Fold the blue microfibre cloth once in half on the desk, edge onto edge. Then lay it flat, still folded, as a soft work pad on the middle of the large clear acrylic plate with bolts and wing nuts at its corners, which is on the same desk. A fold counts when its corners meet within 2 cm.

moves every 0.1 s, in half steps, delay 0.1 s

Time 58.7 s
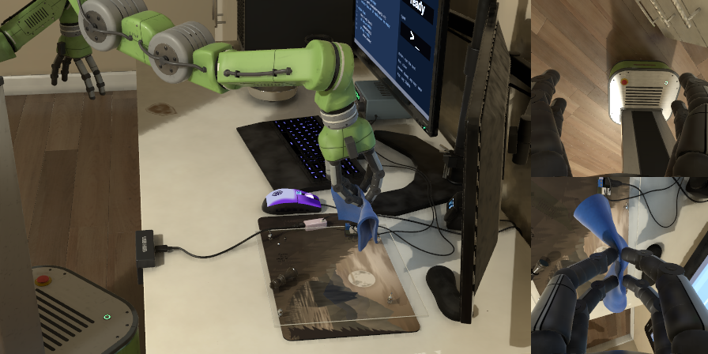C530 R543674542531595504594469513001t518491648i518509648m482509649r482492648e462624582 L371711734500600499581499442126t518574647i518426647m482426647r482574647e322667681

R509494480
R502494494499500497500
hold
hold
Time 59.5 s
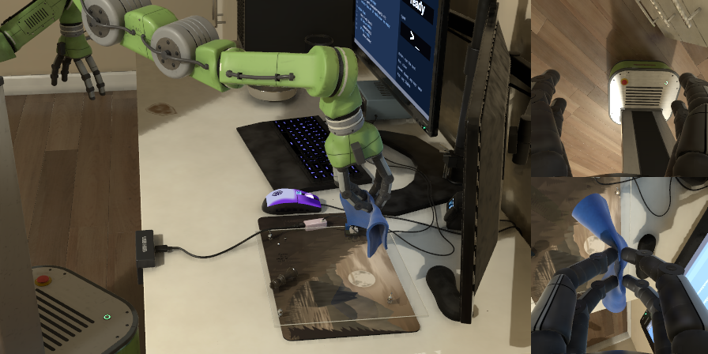C530 R545675538534594504593466513001t518491648i518509648m482509649r482492648e462623580 L371712734500600500581499442126t518574647i518426647m482426647r482574647e322668680

R498544503e500542500 L499546502e500542500
R499550502e500546500 L500552500e500546500
R497548501e500546500 L500550500e500548500
R497544501e500546500 L498546499e500548500
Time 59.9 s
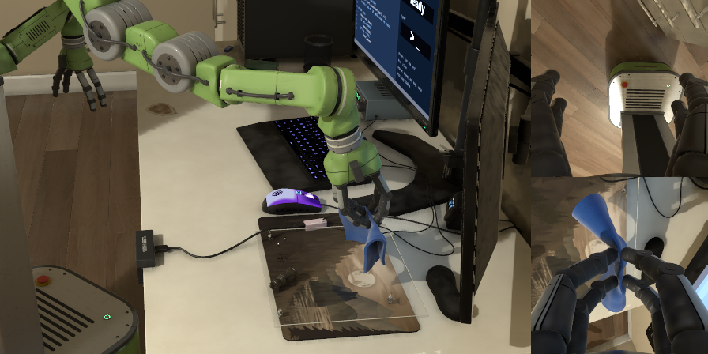C530 R545685538534594504593466513001t518491648i518509648m482509649r482492648e462632580 L371722734500600499581500442126t518574647i518426647m482426647r482574647e322677680

R497534501e501542498 L497536501e502544501
R497520501e503528499 L497520501e502530501
hold
hold
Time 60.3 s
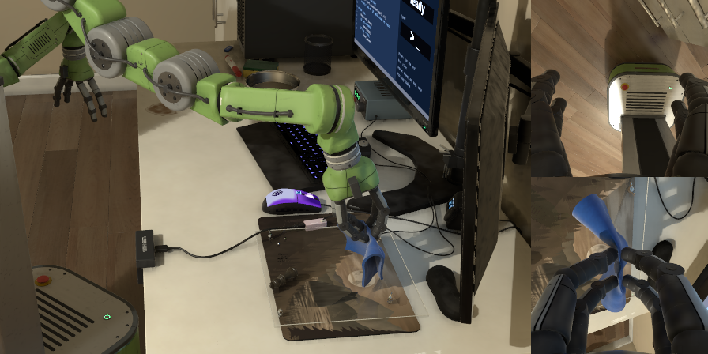C530 R545690538534594504593466513001t518491648i518509648m482509649r482492648e462638580 L371727734500600500581499442126t518574647i518426647m482426647r482574647e322684681

hold
hold
hold
hold
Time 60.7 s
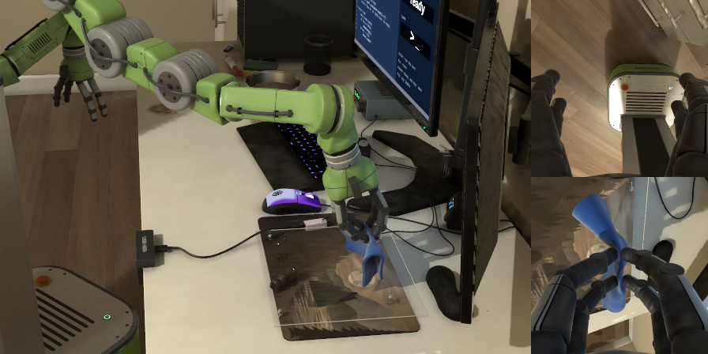C530 R545690538534594504593466513001t518491648i518509648m482509649r482492648e462638580 L371727734500600499581499442126t518574647i518426647m482426647r482574647e322683681

hold
hold
R506504502500494500500
R513510502499488502500
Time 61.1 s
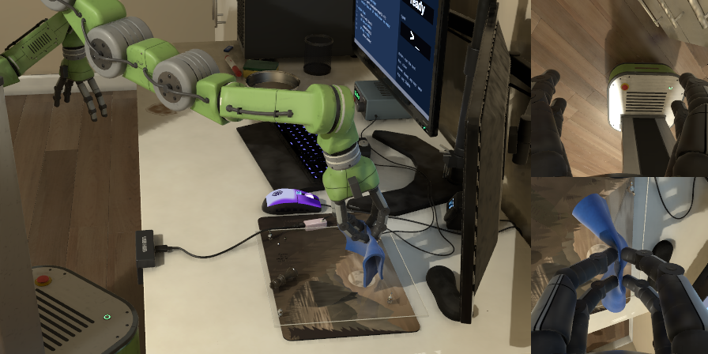C530 R546690538533594504593466514001t518491648i518509648m482509649r482492648e463637580 L371727734500600499581499442126t518574647i518426647m482426647r482574647e322683681

R519516503499486502500
R517518504499486502500
R512520503499488502500e520484492
R504518501499490502500e514502493 Le500500500
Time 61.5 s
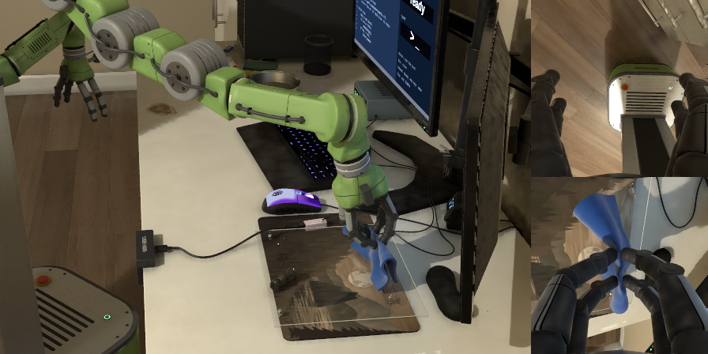C530 R549694539531595507592468523001t519491648i518509648m482509649r482492648e467632578 L371727734500600500581499442126t518574647i518426647m482426647r482574647e322684681

R493516500
R485510497
R477512499
R475508498499502502500
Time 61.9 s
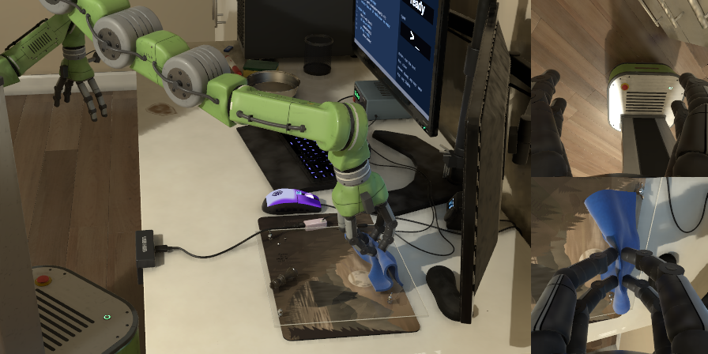C530 R547698539531595507592469525001t519491648i518509648m482509649r482492648e466637578 L371727734500600499581499442126t518574647i518426647m482426647r482574647e322683681

R475508498499506502500
R474508499501510503500
R472508498501510503500e484534506
R473508496499510502500
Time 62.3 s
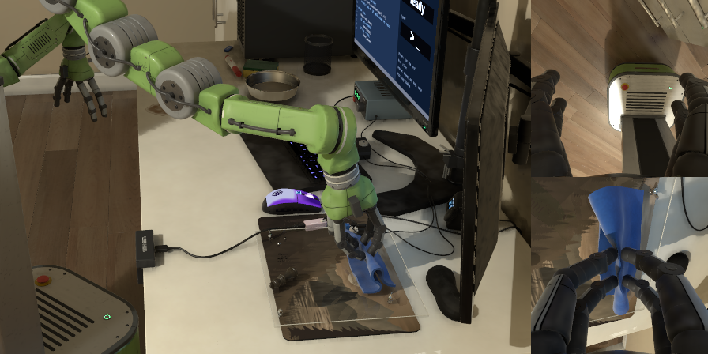C530 R543700538529595505593470520001t519491648i518509648m482509649r482492648e463643580 L371727734500600500581499442126t518574647i518426647m482426647r482574647e322684681

R475512495498508503500
R476510496499506504500
hold
R492502502
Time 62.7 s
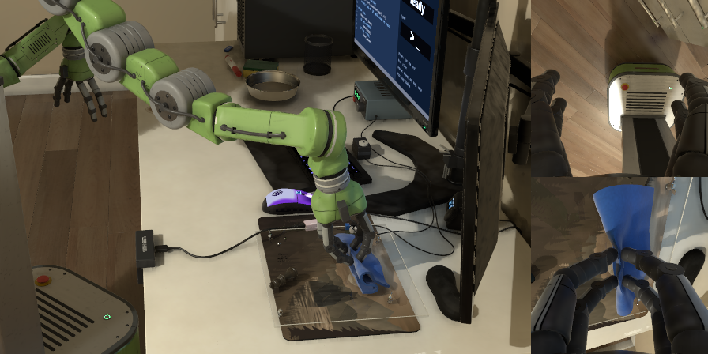C530 R538702537527596504595472516001t518491648i518509648m482509649r482492648e460648581 L371727734500600500581499442126t518574647i518426647m482426647r482574647e322684681

R497498501
hold
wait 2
R490500500499502502500
R484504499499504504500
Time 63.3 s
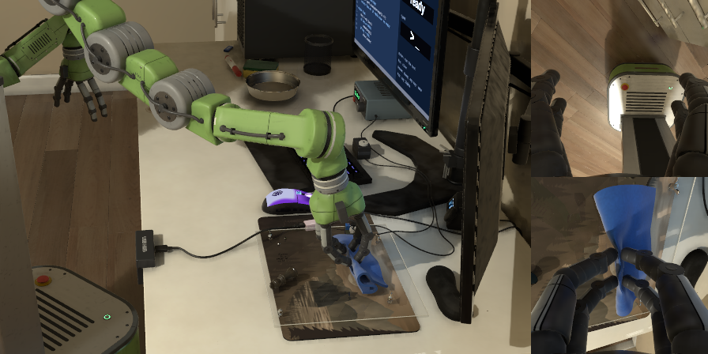C530 R538702537527596504595473516001t518491648i518509648m482509649r482492648e460648581 L371727734500600499581499442126t518574647i518426647m482426647r482574647e322684681

R479508498498504506500
R481508497500504507500
R481508499500502507500
R483506500500502507500
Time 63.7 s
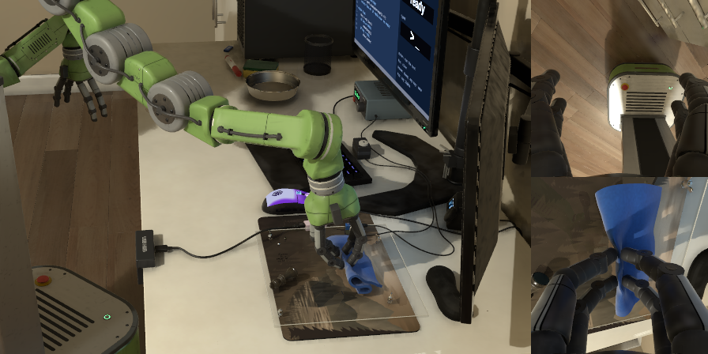C530 R534704536523597502596477513001t518491648i518509648m482509649r482492648e459649581 L371727734500600499581499442126t518574647i518426647m482426647r482574647e322684681

R483506500498500506500
R487506498498500506500
R491504499
hold
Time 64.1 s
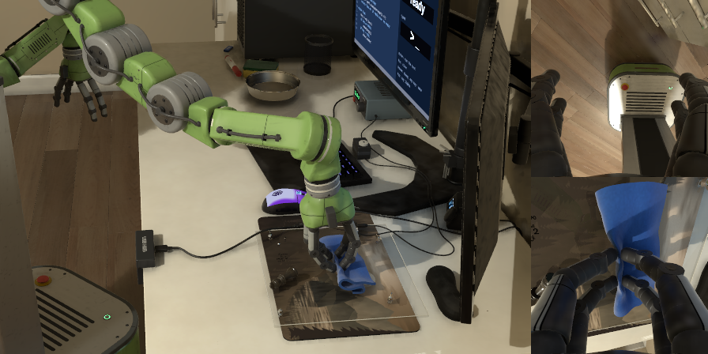C530 R532706536519598501597481513001t518491648i518509648m482509649r482492648e459649581 L371727734500600499581499442126t518574647i518426647m482426647r482574647e322684681

hold
hold
R491500499
R487500498499500502500
R482502498501500503500
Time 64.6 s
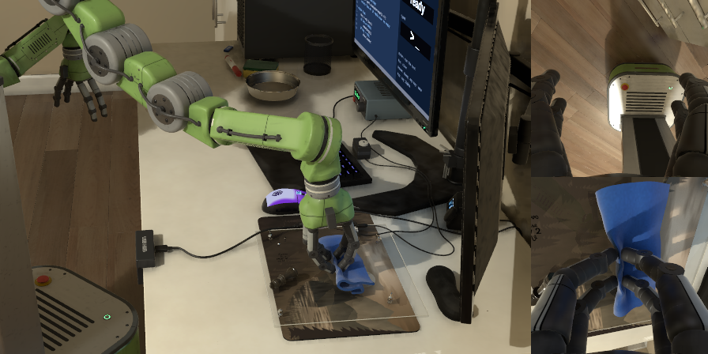C530 R531706536519598501597481513001t518491648i518509648m482509648r482492648e458650581 L371727734500600499581499442126t518574647i518426647m482426647r482574647e322684681

R484500499501500503500
hold
R494500501
hold
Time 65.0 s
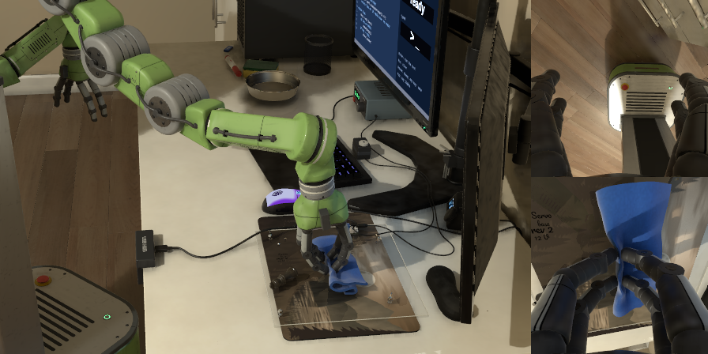C530 R528706536517599501598483513001t518491648i518509648m482509648r482491648e457651581 L371727734500600499581499442126t518574647i518426647m482426647r482574647e322684681

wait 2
R497498501t500510496i500485493m500484493r500515494
Rt500501498i500496496m500495496r500504497
R497496498t500489499i500510498m500510498r500489499
R497492498t500483499i500517499m500517498r500483499
R497488501t500483499i500519499m500518499r500481499
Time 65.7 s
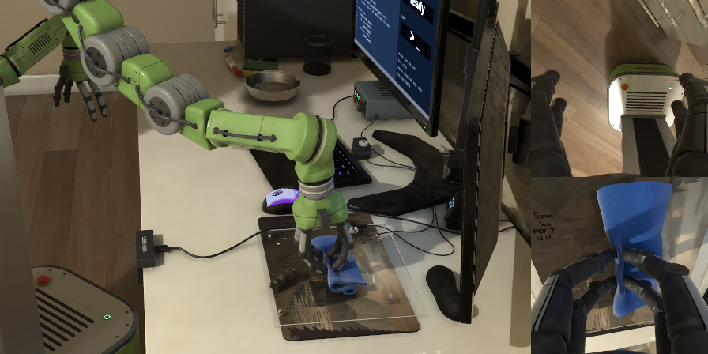C530 R528706536517599501598483513018t518482647i518516646m482516646r482484647e457651581 L371727734500600499581499442126t518574647i518426647m482426647r482574647e322684681

R499486502t500491500i500511500m500511500r500489500
R499484502t500498500m500504500r500496500
R500482500
R500486500
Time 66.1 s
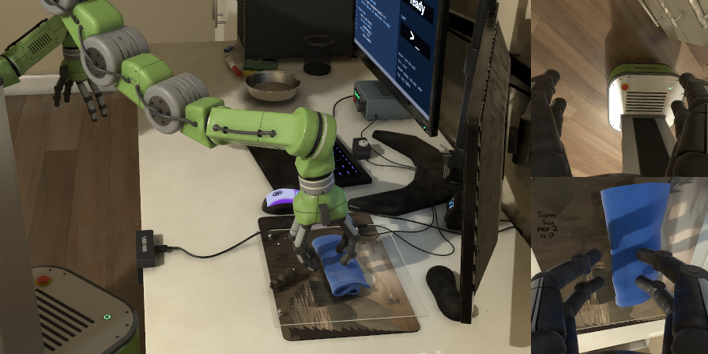C530 R528703536517599501598483513037t518473647i518527646m482527646r482473647e458650581 L371727734500600499581499442126t518574647i518426647m482426647r482574647e322684681

hold
hold
hold
R499484502t500494500i500506500m500505500r500494500
R499468504t500489500i500511500m500511500r500489500
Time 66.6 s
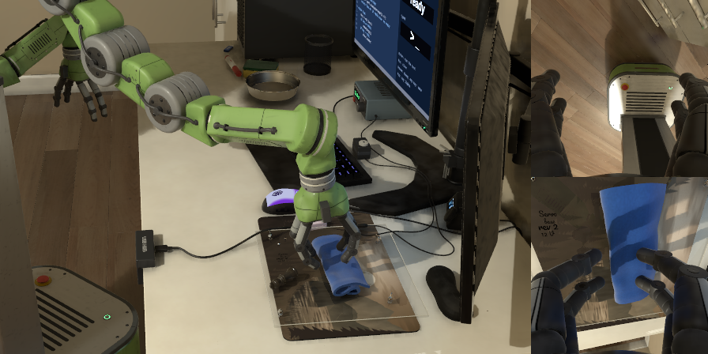C530 R528701536517599501598483513039t518472647i518528646m482528646r482473647e458649581 L371727734500600499581499442126t518574647i518426647m482426647r482574647e322684681

R501454506499500502500t500484500i500516500m500516500r500484500
R502452511t500483500i500518500m500518500r500482500
R504448519501500503500t500482500i500519500m500519500r500481500
R501450530499500504500t500482500i500518500m500519500r500481500
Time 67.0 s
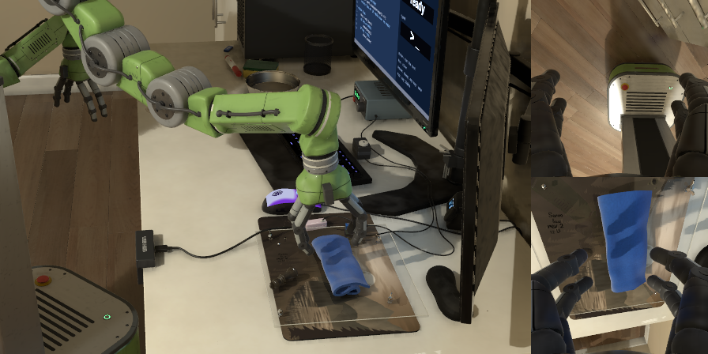C530 R529692538516599501598484513080t518452647i518548647m482548647r482452647e459646582 L371727734500600500581499442126t518574647i518426647m482426647r482574647e322684681

R498452535499500504500t500484500i500518500m500518500r500482500
R498458539501500506500t500483500i500518500m500518500r500482500
R496466541501500506500t500487500i500515500m500515500r500485500
R494472542499500504500
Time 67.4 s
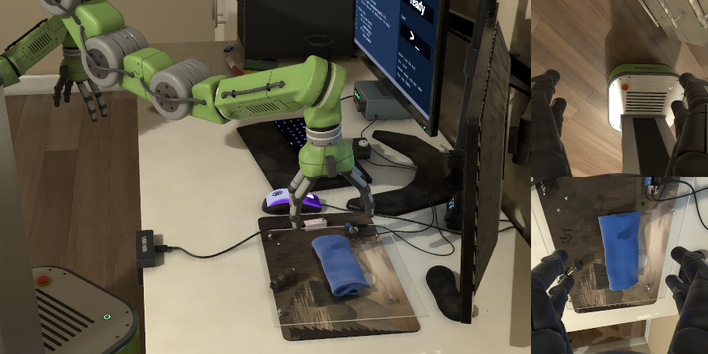C530 R529683546513599500598487513125t518430647i518571647m482571647r482429647e460644585 L371727734500600499581499442126t518574647i518426647m482426647r482574647e322684681

R495480540499500504500t500496500m500503500
R495484535
R497490522501500503500r500501500
hold
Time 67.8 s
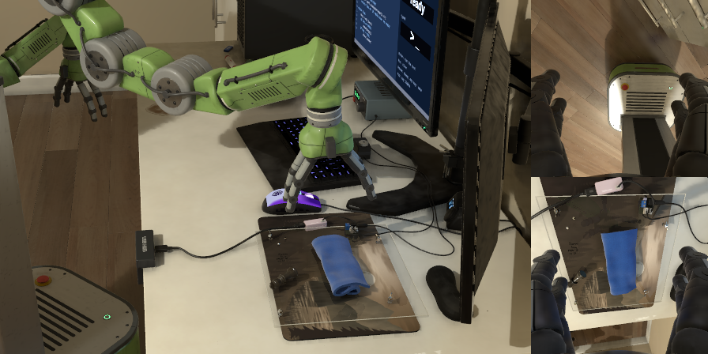C530 R528680553511599500599489513126t518425647i518574647m482574647r482426647e460644589 L371727734500600499581499442126t518574647i518426647m482426647r482574647e322684681

hold
hold
hold
R497502491t500503500i500497500m500497500r500502500
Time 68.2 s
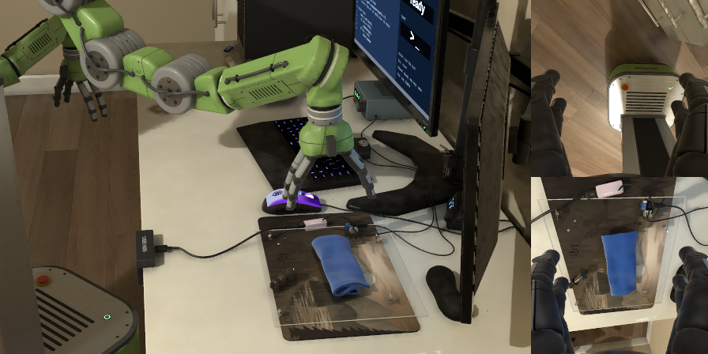C530 R529680553510599500599490513126t518425647i518574647m482574647r482426647e460644589 L371727734500600499581499442126t518574647i518426647m482426647r482574647e322684681

R497506479t500509500i500492500m500491500r500508500
R497510472501500498500t500512499i500489499m500489499r500511499
R498512467t500510499i500490499m500490499r500510499 L498500499
R497514464499500497500t500508499i500489499m500490499r500510499
